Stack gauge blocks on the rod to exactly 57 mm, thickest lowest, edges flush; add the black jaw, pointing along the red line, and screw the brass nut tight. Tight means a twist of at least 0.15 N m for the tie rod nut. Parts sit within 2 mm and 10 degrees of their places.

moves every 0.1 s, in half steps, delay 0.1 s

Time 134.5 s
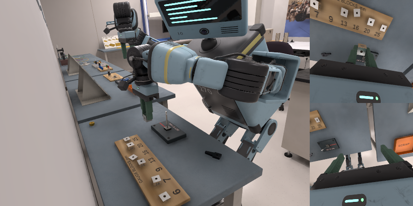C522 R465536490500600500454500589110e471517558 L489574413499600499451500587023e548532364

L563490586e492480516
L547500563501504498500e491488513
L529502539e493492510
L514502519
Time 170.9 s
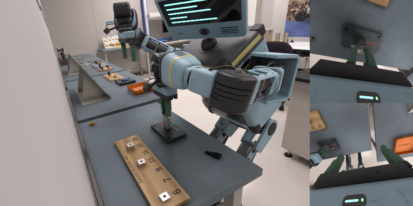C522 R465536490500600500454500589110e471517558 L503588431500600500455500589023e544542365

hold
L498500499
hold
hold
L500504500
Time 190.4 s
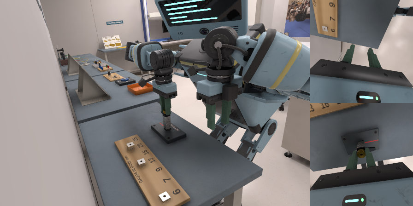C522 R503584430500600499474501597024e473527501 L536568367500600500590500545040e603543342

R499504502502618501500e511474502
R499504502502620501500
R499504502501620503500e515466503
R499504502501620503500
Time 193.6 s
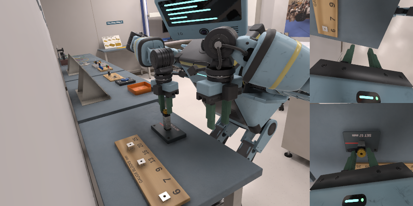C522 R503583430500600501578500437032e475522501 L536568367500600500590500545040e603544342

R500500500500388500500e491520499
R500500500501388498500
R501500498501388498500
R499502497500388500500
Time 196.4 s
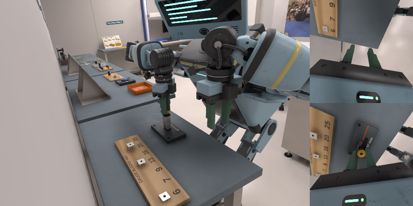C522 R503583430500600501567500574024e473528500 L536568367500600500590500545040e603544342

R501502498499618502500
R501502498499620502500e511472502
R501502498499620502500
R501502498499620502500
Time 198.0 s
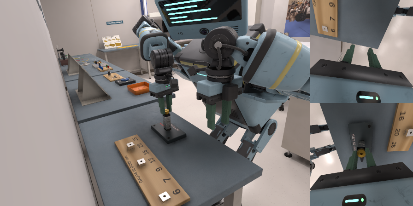C522 R503583429500600500410500456024e490501501 L536568367500600500590500545040e603544342

R499502502500504500500
hold
R499502502500494500514
R500502500500454500508
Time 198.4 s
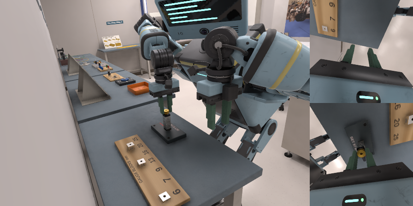C522 R503583429500600500408500461024e490501501 L536568367500600500590500545040e603544342

R500500500500406500500
R500500500501384498500e451554505
R500500500501380498500
R498500499500382500500
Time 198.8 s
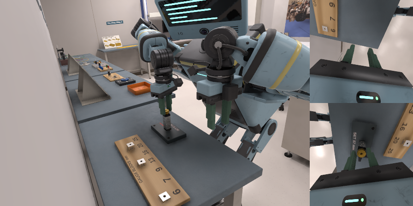C522 R503583430501600500453501412032e481511501 L536568367500600500590500545040e603544342

R500498500500380500500
R500500500500380500500
R500500500500380500500
R500500500501382498500
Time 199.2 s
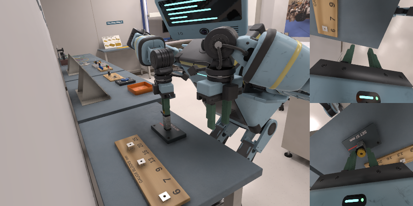C522 R503583429500600500539500408032e477519501 L536568367500600500590500545040e603544342

R500500500501380498500
R500502500500380500500e488526499
R500502500500382500500
R500500500501380498500
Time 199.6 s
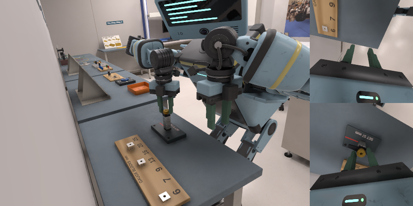C522 R503583430499600500596501473032e474525501 L536568367500600500590500545040e603544342

R501500498501380498500
R501500498501386498500e496512499
R500500500500392500500
R500500500498392499500e496512499
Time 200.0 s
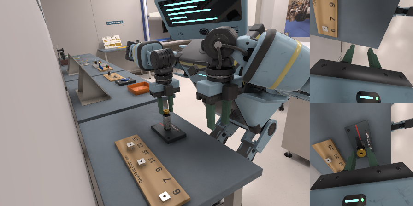C522 R503583429499600500583500556032e472529500 L536568367500600500590500545040e603544342

R500500500501386498500
R500500500501382498500
R501500498501380498500
R500500500500380500500e496516499
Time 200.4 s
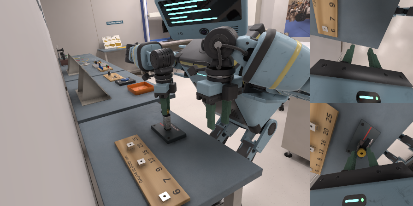C522 R503583429500600500511500599032e471534499 L536568367500600500590500545040e603544342

R500500500500380500500
R500500500500380500500
R500502500501380498500
R500500500501380498500
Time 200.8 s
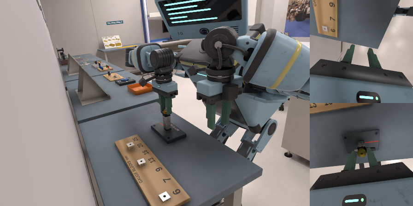C522 R503583429500600499430500571032e470538499 L536568367500600500590500545040e603544342

R500500500500382500480e498510499
R500500500500442500500
R501500498500538500500
R501500498500600500500
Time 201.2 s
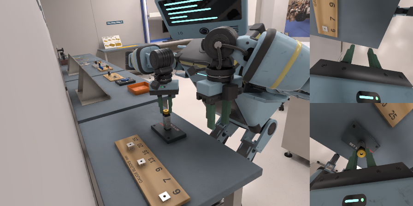C522 R503583429500600500403501523024e470539499 L536568367500600500590500545040e603543342

R503500499499620502500
R503500499499622502500
R503500499500620500500e504476505
R503500499500620500500
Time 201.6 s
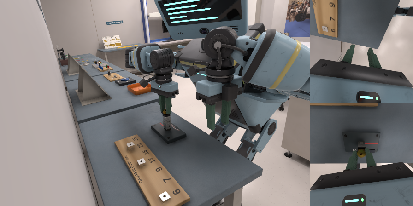C522 R503583430500600500455500589024e471535499 L536568367500600500590500545040e603543342

R503500499500620500500
R503502499500620500500
R503502499499620502500
R501502498499620502500e509472501
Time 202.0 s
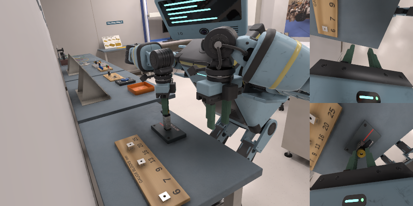C522 R503583430500600500531500595024e471532500 L536568367500600500590500545040e603544342

R502502497499622502500
R502502497499622502500
R502502497497620501500
R501502498497620501500e512468503
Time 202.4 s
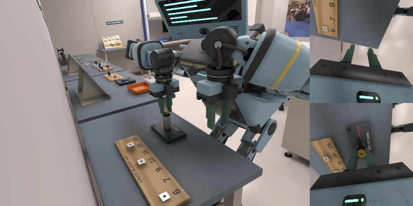C522 R503583430500600501597500524024e473526500 L536568367500600500590500545040e603544342

R501502498499620502500
R499502497499620502500
R499502497499620502500
R499502497499618502500
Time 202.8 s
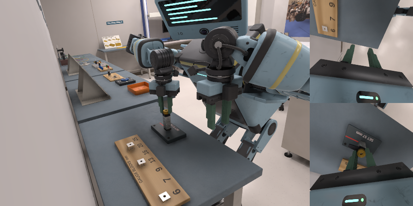C522 R503583430500600500579500439024e476519501 L536568367500600500590500545040e603544342

R499502497499618502500e520466499
R498502499499620502500
R498502499501620503500
R498502499502618501500e528462497
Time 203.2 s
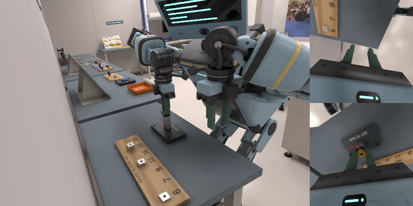C522 R503583430500600500503500400024e480512501 L536568367500600500590500545040e603544342

R498502499500620500500
R498502499501620503500
R499502502501620503500
R499502502500588500500
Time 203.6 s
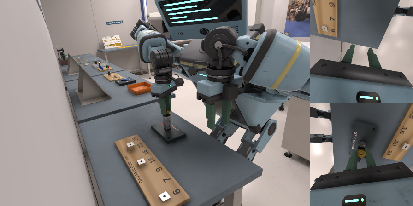C522 R503583429500600500424500435024e487504501 L536568367500600500590500545040e603544342

R499502502500540500500
hold
hold
R499502502502450501514
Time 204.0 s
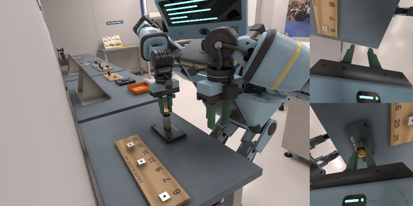C522 R503583429501600499408500460024e489502501 L536568367500600500590500545040e603544342

R499502502500400500508
R500500500501380498500e454554503
R500498500500380500500
R501500498500380500500
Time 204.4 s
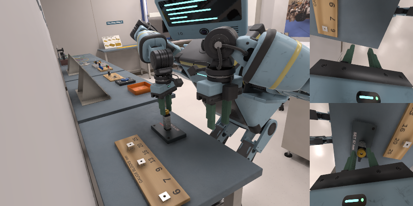C522 R503583430501600500456501410032e481512501 L536568367500600500590500545040e603544342

R501500498500382500500
R500500500501380498500
R500500500501382498500
R498500499500382500500
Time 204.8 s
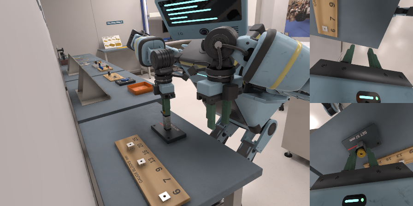C522 R503583430500600501543500410032e476520501 L536568367500600500590500545040e603544342

R500500500500380500500
R500500500501380498500e488526499
R500502500501380498500
R500500500501382498500
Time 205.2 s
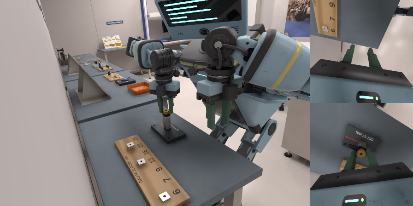C522 R503583429500600501597500476032e473526500 L536568367500600500590500545040e603544342

R500500500500382500500e491524499
R500500500498388499500e497506501
R501502498501392498500
R500500500501390498500
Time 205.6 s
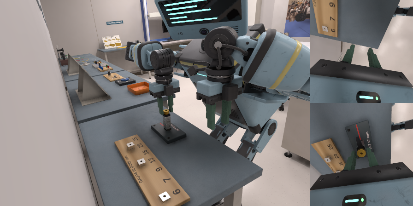C522 R503583430500600500581500558032e472530500 L536568367500600500590500545040e603544342

R500500500501384498500
R500500500500380500500e495520497
R500500500500380500500
R501500498500380500500
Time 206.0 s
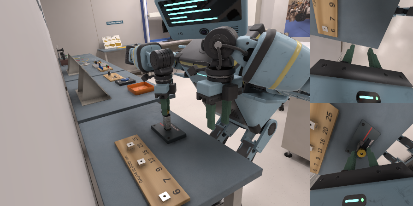C522 R503583429500600500508500600032e471535499 L536568367500600500590500545040e603543342

R500502500501380498500e497518498
R500500500501380498500
R500500500500380500500
R500500500500380500500
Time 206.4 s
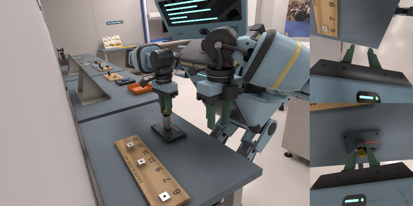C522 R503583429500600500435500576032e470538499 L536568367500600500590500545040e603544342

R500500500500384500480
R500500500500452500500e500500500
R500502500502548501500
R500502500500604500500
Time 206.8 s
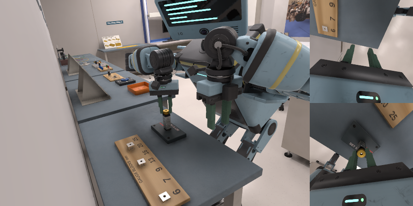C522 R503583429500600499403500524024e470539499 L536568367500600500590500545040e603543342

R503502499500618500500
R503502499500620500500
R503502499500620500500e504476505
R503502499499620502500
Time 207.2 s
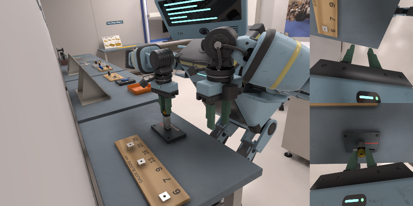C522 R503583430500600500456500590024e471536499 L536568367500600500590500545040e603544342

R503502499499618502500
R503502499500618500500
R503502499500620500500
R502502497499620502500e508472503
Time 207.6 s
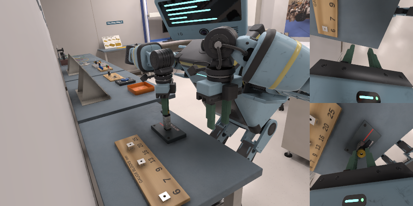C522 R503583430500600500543500590024e472532500 L536568367500600500590500545040e602544342

R502502497499620502500
R502502497497618501500
R502502497497620501500
R501502498499620502500
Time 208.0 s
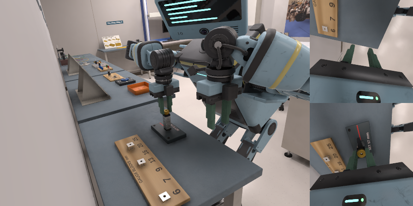C522 R503583430500600501597500524024e473526500 L536568367500600500590500545040e603544342

R501502498499620502500e513468502
R499502497499620502500
R499502497499620502500
R499502497499620502500
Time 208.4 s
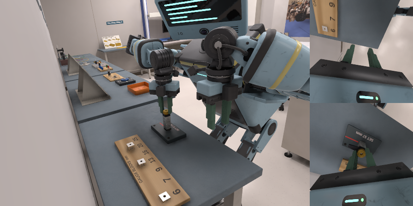C522 R503583430500600500579500439024e476520501 L536568367500600500590500545040e603544342

R499502497501620503500e520464499
R498502499501620503500
R498502499501620503500
R498502499500620500500
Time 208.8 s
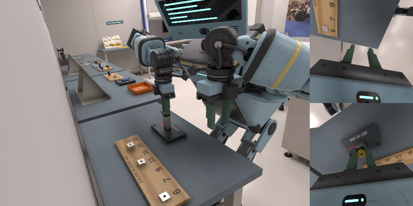C522 R503583430500600500501500400024e480513501 L536568367500600500590500545040e603543342

R498502499500618500500e530462499
R498502499501618503500
R499502502501618503500
R499502502500586500500
